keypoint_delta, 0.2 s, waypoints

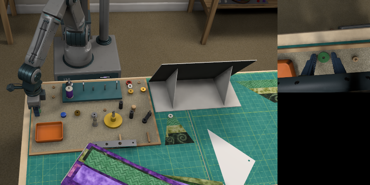R -337 1199 940, 0 100 0, -17 0 99, 36. Base. Camera 1223, 7 74 67, 100 -9 0

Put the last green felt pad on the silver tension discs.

R501501500500499504500499495 B500500500
